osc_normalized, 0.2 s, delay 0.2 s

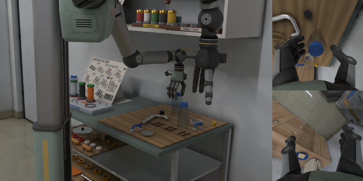R 467 -301 363, 0 0 -100, 0 100 0, 126, tips 0 -75 145, 23 74 147, 0 74 147, -23 74 147. L 460 570 138, 0 0 -100, 66 75 0, 74, tips 0 46 145, 23 -44 146, 0 -45 147, -23 -44 146. Base. Camera 288 -1331 614, -4 97 -23, 100 4 2

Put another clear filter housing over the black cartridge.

[0.000, 0.000, 0.000, 0.000, 0.000, 0.000, -1.00, 0.000, 0.000, 0.000, 0.000, 0.000, 0.000, 0.000, 0.000, 0.000, 0.000, 0.000, 0.000, 0.000, 0.000, 0.000, 0.000, 0.000, 0.000, -0.04, 0.000, -0.036, 0.000, 0.000, 0.032, 0.000, 0.000, 0.036, 0.000, 0.000, 0.032, 0.000, 0.000, 0.000, 0.000]
